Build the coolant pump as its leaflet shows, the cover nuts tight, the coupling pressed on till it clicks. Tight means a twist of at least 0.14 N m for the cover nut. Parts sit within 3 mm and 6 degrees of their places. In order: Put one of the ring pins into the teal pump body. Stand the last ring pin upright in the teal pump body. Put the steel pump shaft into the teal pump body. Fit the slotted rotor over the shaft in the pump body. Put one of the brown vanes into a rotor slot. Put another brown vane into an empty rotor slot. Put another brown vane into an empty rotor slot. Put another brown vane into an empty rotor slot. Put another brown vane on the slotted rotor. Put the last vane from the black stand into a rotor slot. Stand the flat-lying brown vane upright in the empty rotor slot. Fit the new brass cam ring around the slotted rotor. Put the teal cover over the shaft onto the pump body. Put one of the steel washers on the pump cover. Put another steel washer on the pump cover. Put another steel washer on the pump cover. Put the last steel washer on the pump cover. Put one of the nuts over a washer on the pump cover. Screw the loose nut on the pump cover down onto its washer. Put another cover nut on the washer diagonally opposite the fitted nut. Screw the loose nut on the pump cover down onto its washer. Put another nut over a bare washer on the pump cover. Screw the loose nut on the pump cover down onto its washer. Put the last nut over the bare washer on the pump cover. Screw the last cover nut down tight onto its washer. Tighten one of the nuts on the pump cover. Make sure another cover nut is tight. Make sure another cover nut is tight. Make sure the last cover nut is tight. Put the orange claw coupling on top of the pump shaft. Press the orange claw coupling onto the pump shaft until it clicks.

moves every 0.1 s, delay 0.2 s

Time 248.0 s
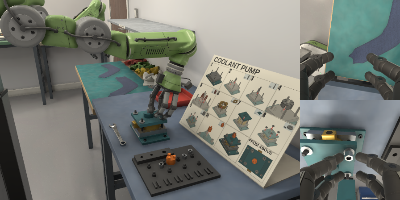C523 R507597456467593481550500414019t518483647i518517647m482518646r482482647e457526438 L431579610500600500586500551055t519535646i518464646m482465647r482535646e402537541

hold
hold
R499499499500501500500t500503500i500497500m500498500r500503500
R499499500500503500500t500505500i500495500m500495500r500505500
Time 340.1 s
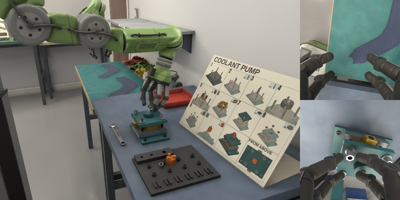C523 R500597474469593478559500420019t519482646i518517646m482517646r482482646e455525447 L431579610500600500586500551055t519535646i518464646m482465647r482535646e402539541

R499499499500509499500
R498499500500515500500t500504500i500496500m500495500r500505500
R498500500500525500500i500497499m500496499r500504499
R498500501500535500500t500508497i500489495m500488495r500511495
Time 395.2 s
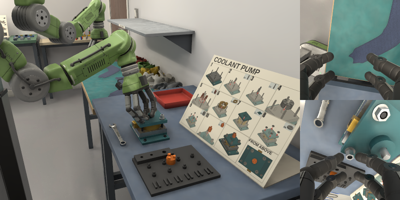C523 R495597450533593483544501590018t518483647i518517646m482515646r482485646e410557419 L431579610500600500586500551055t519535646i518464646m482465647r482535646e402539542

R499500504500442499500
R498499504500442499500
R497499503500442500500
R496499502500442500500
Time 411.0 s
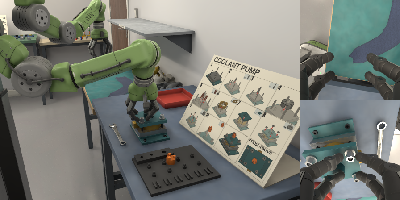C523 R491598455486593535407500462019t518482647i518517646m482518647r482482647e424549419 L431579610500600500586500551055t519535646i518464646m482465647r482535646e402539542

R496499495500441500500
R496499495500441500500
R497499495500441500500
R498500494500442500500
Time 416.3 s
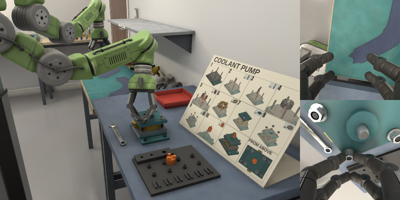C523 R492598448496593463599500488009t519487647i518512645m482507644r482494644e429548431 L431579610500600500586500551055t519535646i518464646m482465647r482535646e402539542

R500501498500489500500t500499500i500502500m500502500r500498500
R501500499501480500500t500498500i500503500m500502500r500498500
R502500500501469500500t500497499i500504500m500504500r500497500
R502499500500457500500i500502500m500503500
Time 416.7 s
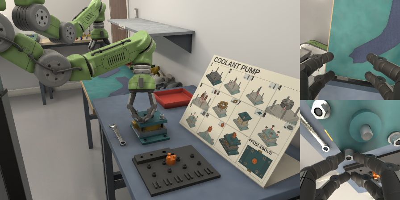C523 R492599447502593462600500504013t519484647i518514646m482509644r482492644e427550429 L431579610500600500586500551055t519535646i518464646m482465647r482535646e402539542

R502500501500448500500r500497500
R502500501500443500500i500501500m500504501r500495501
R503500502500441500500i500501501m500505502r500494502
R502499503500441499500i500502501m500505502r500494502
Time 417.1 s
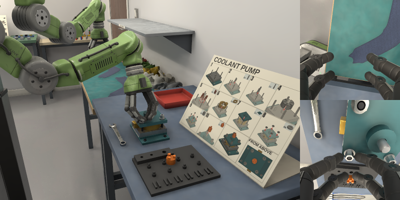C523 R494599449525593473573500568018t519482646i518516646m482512644r482489644e416554423 L431579610500600500586500551055t519535646i518464646m482465647r482535646e402539542

R502499504501441499500
R500500504501441500500m500502501
R499500504500441500500
R498500503500441499500e493495496
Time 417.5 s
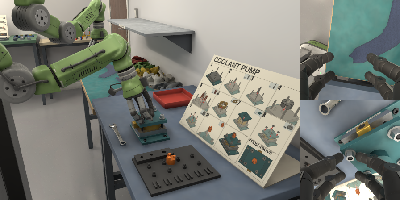C523 R496599451537593501497500600019t519482646i518517646m482517646r482483646e406555416 L431579610500600500586500551055t519535646i518464646m482465647r482535646e402539542

R497499503501441499500m500501500
R496500502500441500500
R495499502500441500500
R495499501500440500500
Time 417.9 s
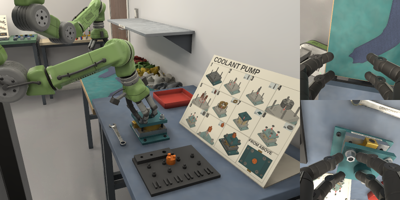C523 R494599454524593528424500564020t519482646i518517646m482517646r482483646e406553415 L431579610500600500586500551055t519535646i518464646m482465647r482535646e402539542

R495499500500441500500
R496499500501457500500
R497499500501480500500
hold
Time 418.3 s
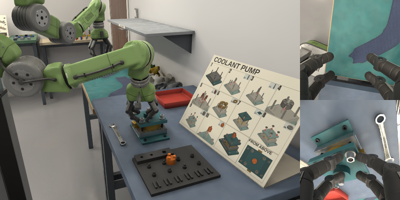C523 R492599455497593538400500493020t519482646i518517646m482518646r482483646e418550417 L431579610500600500586500551055t519535646i518464646m482465647r482535646e402539542

hold
hold
R500499499500501500500i500499500m500499500
R501500499500503500500t500504500i500495500m500496500r500504500
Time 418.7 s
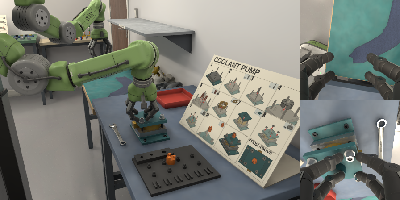C523 R491599455496593538401500489020t519482646i518517646m482518646r482483646e419550417 L431579610500600500586500551055t519535646i518464646m482465647r482535646e402539542

R501500499500508500500
R500500499500515500500i500495500m500496500
R500499498500525499500i500499499m500499500r500501500
R501499498500533500500t500503499i500492497m500493498r500506498
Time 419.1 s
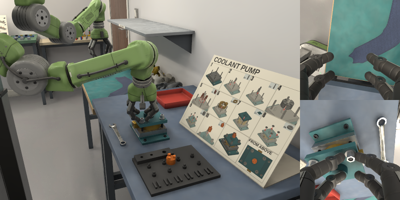C523 R492599455500593538400500500013t519486646i518515647m482514646r482486646e417550417 L431579610500600500586500551055t519535646i518464646m482465647r482535646e402539542

R502499498500536500500t500510496i500482492m500484493r500516493
R502500498500535500500t500517492i500473486m500475487r500525487
R502500498500534499500t500518491i500473486m500479488r500522488
R502499498500533499500i500473486m500481490r500519490
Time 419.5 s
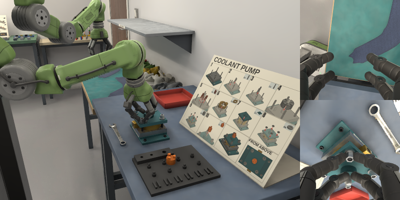C523 R493599454517593533412500547008t519488645i518512646m482506643r482494643e409553416 L431579610500600500586500551055t519535646i518464646m482465647r482535646e402539542

R502499497500535500500t500517492i500474487m500482491r500518491
R502499497501536500500r500517491
R503499497501532499500t499515493i500475488m500483491
R503499498500525499500t499513494i500477489m500484492r500515492
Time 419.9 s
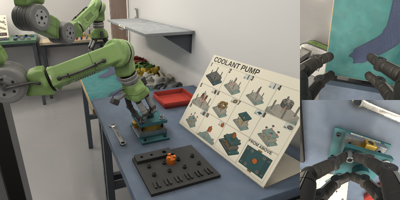C523 R494599453531593521445500584005t519490645i518511645m482505643r482495643e404554415 L431579610500600500586500551055t519535646i518464646m482465647r482535646e402539542

R503499499500514500500t499512495i500479490m500486493r500514493
R503499499500505500500t500511495i500480490m500487493r500513493
Rt500511495i500482492m500488494r500512494
Rt500510495i500483492m500489494r500511495
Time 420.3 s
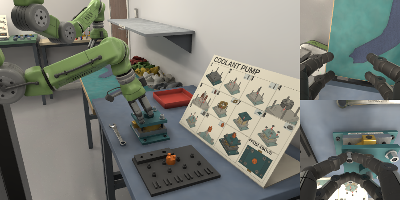C523 R494599452535593513466500594005t518489645i518510645m482505643r482495643e403555414 L431579610500600500586500551055t519535646i518464646m482465647r482535646e402539542

Rt500507497i500487495m500492497r500508497
R503498499t500503499i500495498m500497499r500503499
Rt500499500i500501500m500501500r500500499
R503499499500502499500t500499500r500499500
R503500499500504499500t500498500i500501500m500501500r500498500
R502500499500504500500t500498500i500501500m500502500r500498500
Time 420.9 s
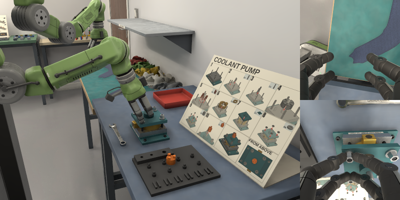C523 R495598452535593513466500594009t519488646i518513646m482507644r482493644e403555415 L431579610500600500586500551055t519535646i518464646m482465647r482535646e402539542

R501500498500505500500t500498500i500501499m500503500r500498500
R500500498500507500500m500502500
R499499498500508500500
R498499498500509500500i500499499
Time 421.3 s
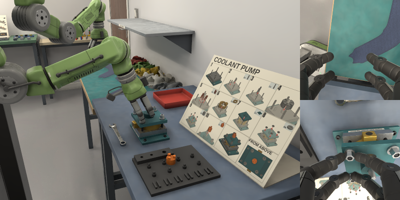C523 R496599452536593510473500596014t519485646i518515646m482509644r482491644e404555415 L431579610500600500586500551055t519535646i518464646m482465647r482535646e402539542

R499499498500510500500t500501500
R499500498500513500500i500499500
R499500498500515500500
R499500498500511500500i500500501m500502500r500498500
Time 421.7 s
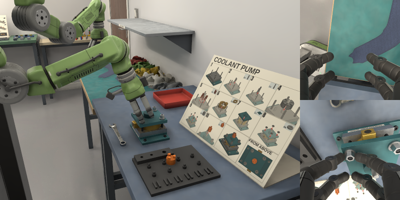C523 R496598452537593505487500599014t519485646i518515645m482510644r482491644e405555415 L431579610500600500586500551055t519535646i518464646m482465647r482535646e402539542

Rt500499500i500501500m500503500r500497500
Rt500498500i500502500m500505501r500495501
hold
Rt500501501i500499501m500502503r500497503
